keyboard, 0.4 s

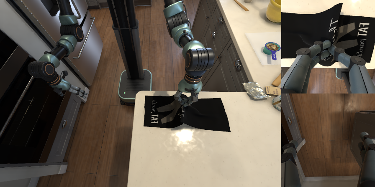R -458 622 345, 0 100 0, 100 0 -6, 126, tips 0 -75 146, 12 74 147, -12 74 147. L 157 550 240, -2 98 -21, -100 0 8, 0, tips 0 10 146, 12 -2 148, -12 -4 146. Camera 1586, -8 88 47, 100 9 0

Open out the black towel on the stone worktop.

L> a27 r31 w2 k3
